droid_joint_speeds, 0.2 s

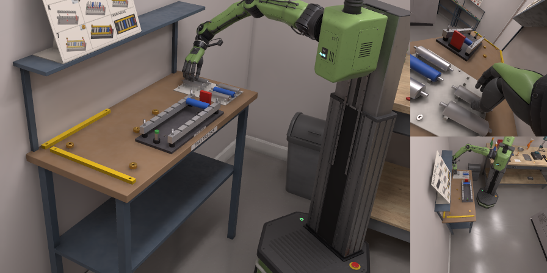R joints -51 90 54 58 68, 319 -617 43, 9 10 -99, 86 50 12, 33, tips 15 23 125, 21 71 125, 4 70 125, -13 71 122. Torso joints 732. Base. Camera 1428 1275 964, -46 -74 -49, -86 51 5

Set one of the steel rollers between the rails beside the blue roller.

[-0.17, 0.09, 0.20, -0.39, 0.03, 0.66, 0.000, 0.000, 0.000, 0.000, 0.000, 0.000, 0.000, 0.000, 0.000, 0.000, 0.000, 0.000, 0.000, 0.000, 0.000, 0.00]
